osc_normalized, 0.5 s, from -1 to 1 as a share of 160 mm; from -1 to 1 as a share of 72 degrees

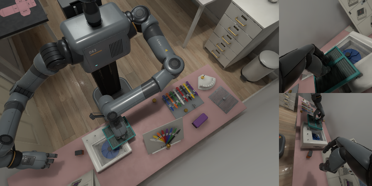R 390 -485 223, 0 0 -100, 65 76 0, 23, tips 17 19 124, 26 73 125, 6 44 75, -13 40 67. L 454 -148 153, -1 1 -100, -100 3 1, 7, tips 17 -33 123, 24 -56 125, 6 -56 124, -13 -42 56. Base. Camera 612 -144 1043, -31 23 -92, 54 84 3

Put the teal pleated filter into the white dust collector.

[0.000, 0.000, 0.000, 0.000, 0.000, 0.000, 0.52, 0.000, 0.000, 0.000, 0.000, 0.000, 0.000, 0.000, 0.000, 0.000, 0.000, 0.000, 0.000, 0.152, -0.396, -0.011, -0.001, -0.001, 0.008, 1.00, 0.000, 0.000, 0.000, 0.000, 0.000, 0.000, 0.000, 0.000, 0.000, -0.001, -0.006, 0.000, 0.000, 0.000, 0.000]
